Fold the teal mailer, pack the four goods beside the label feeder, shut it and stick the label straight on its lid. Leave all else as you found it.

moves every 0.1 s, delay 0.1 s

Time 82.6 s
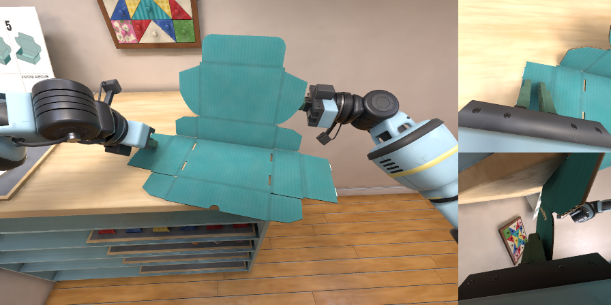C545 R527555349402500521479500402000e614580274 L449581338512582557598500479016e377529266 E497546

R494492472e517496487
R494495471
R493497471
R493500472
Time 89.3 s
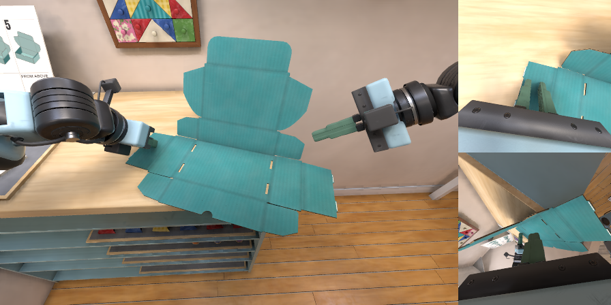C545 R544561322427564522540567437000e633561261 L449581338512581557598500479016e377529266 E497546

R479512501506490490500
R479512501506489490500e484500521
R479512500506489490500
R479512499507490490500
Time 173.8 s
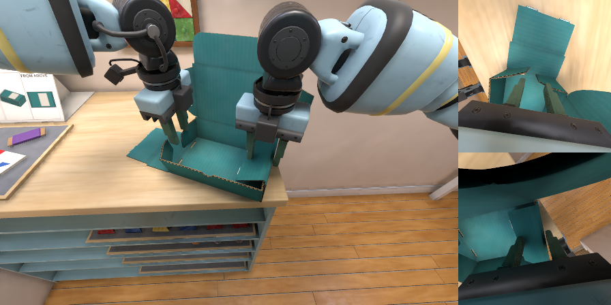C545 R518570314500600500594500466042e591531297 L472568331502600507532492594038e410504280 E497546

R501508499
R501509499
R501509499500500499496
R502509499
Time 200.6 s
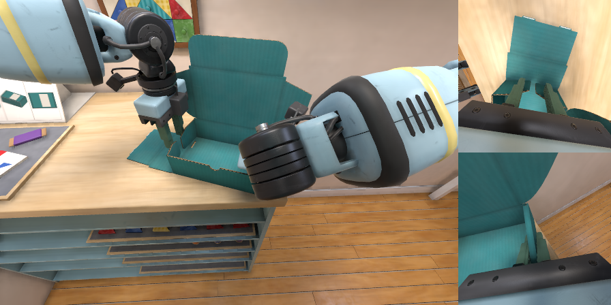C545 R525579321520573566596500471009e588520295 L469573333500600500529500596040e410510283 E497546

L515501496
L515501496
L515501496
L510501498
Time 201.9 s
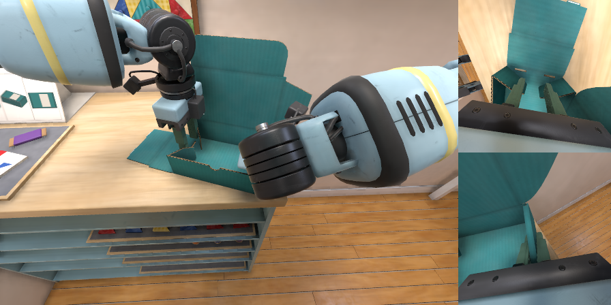C545 R525579321520573566596500471009e588520295 L477573330500600500529500596040e415509285 E497546

L502501500
L503501500e504497499
L504500500
L504500500
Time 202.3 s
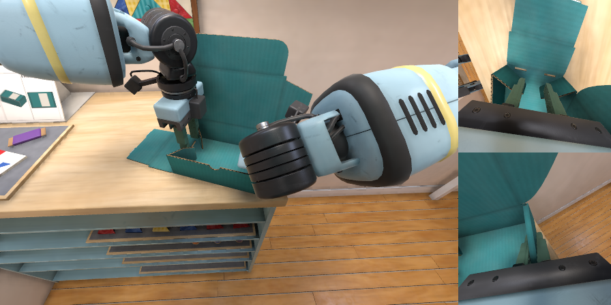C545 R525578321520573565596500471009e588520295 L478573330500600500529500596040e416508284 E497546

L504500500
L504501499
L504501499
L503501499
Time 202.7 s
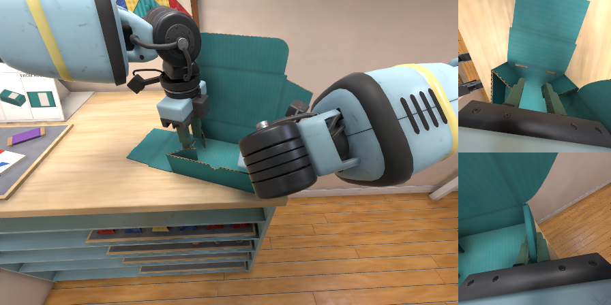C545 R525578321520573566596500471009e588520295 L479573329500600500529500596040e418507284 E497546

L503500500
L503500500
L503501500
L503501500
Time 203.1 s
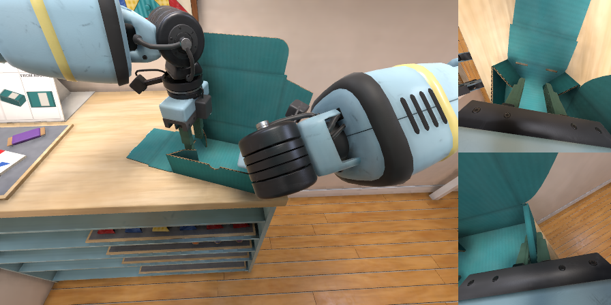C545 R525578321520573566596500471009e588520295 L480572329500600500529500596040e418507284 E497546

hold
hold
hold
R501504503 L499501500500500500506
L499501499500500500513
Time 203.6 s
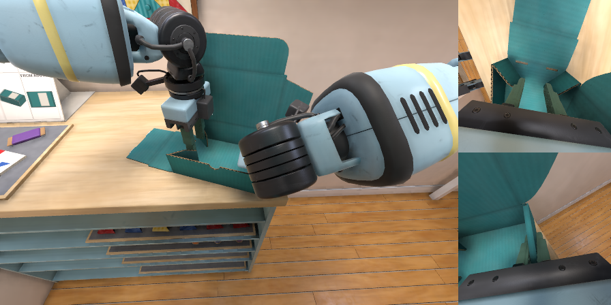C545 R525578321520573566596500471009e588520295 L481573329500600500529500596040e419507285 E497546

R501502503 L499500499
hold
R501502503
hold
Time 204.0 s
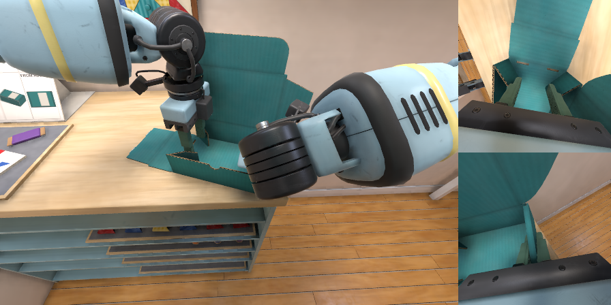C545 R525577321520572566596499471009e588520295 L481573328500600500529500596052e418507284 E497546

hold
R501502503502500499490
hold
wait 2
R501499502 L501497500
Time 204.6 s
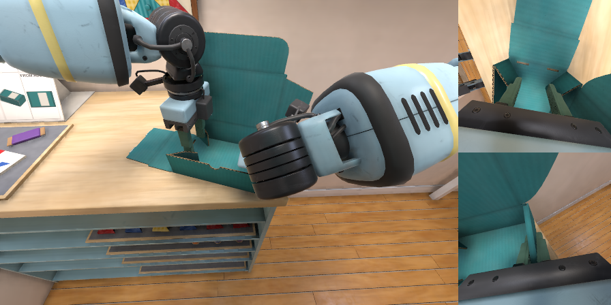C545 R525577321520572566596499471009e588520295 L481572328500600500529500596052e418507284 E497546

R501494502 L501493501
R501490501 L501489501500499500500
R501487501501499500500 L501486499500498500500
R502484502501497500500 L502484498500497500500
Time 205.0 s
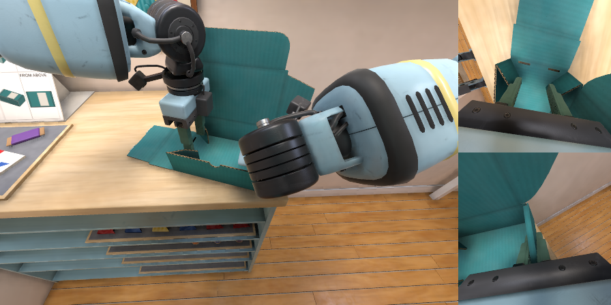C545 R525575322521571567596499471009e588518295 L481570328500600500529500596052e419506284 E497546

R503482503500496500500e510488493 L503482497500496500500
R505482505500495500500 L505482496500495500500
R506483507500493500500 L506483495499493500500
R507486508500492500500 L507487495499492500500e504497499
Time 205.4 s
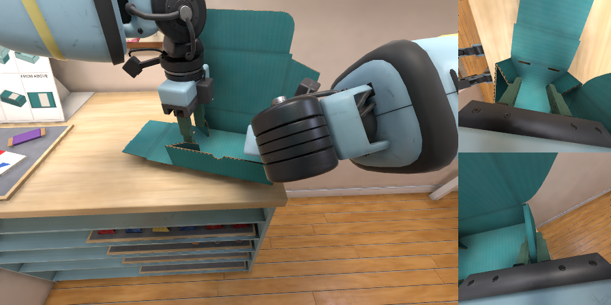C545 R527569323517571569597499477009e593515292 L482563328500600500523500597052e420503283 E497546

R507488508500492500500 L508489495500492500500e502501501
R507491508500492500500 L507492494500491500500
R508493508500492500500 L507494494500491500500
R508497508500492500500 L508497495500492500500
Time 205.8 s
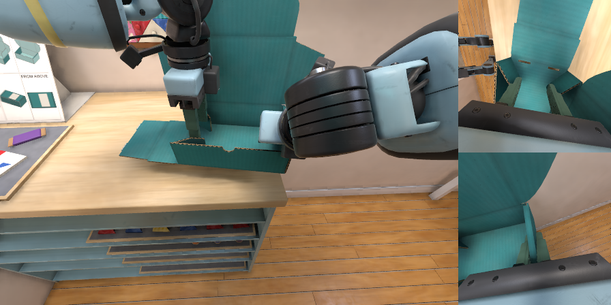C545 R530563327508571570599499489009e602514288 L485558325500600500510500599052e421502282 E497546

R507499507501493500500 L508499496500493500500e503503502
R505501506501494501500 L507500496500493500500
R504501506500495500500 L505500496500494500500e501506503
R503500504500496500500 L504499497500496500500
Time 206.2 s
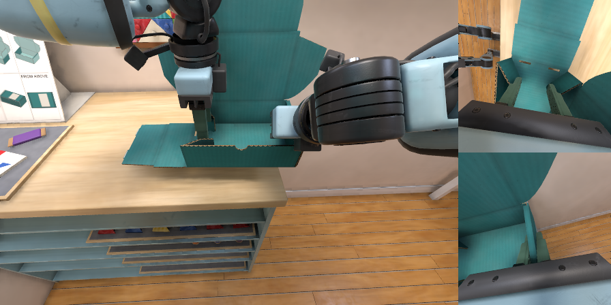C545 R533563330500570571600499500009e609516284 L489557323500600500499500600052e423502283 E497546

R503500503500497500500 L503499498499497500500
hold
hold
hold
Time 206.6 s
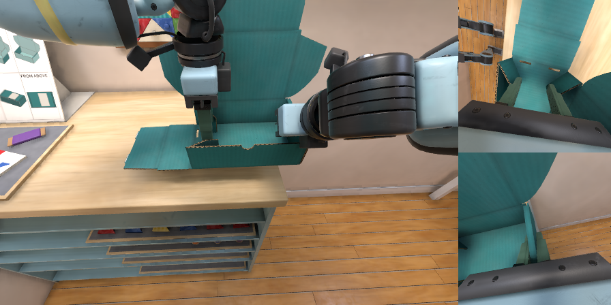C545 R534562331497571571600499505009e612517283 L490557322500600500494500600052e423503283 E497546

hold
L500500499
B500501500
B500504500
L500500500 B501507500
B501511500
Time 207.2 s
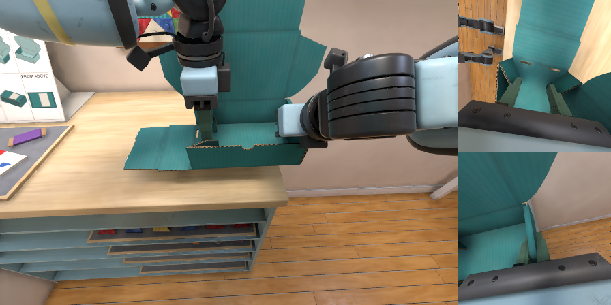C545 R534562331497571571600499505009e612517283 L490557322500600499494501600052e423503283 E497546

B501516500
B502520500
B502523500
B502525500
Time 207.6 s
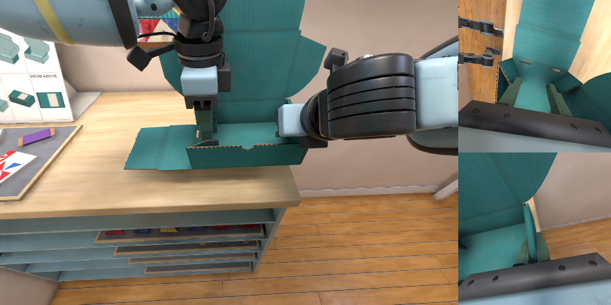C545 R534562331497571571600499505009e613517283 L490557322500600499494501600052e425503283 E497546

B502528499
B503531499
B503534500
B503535500
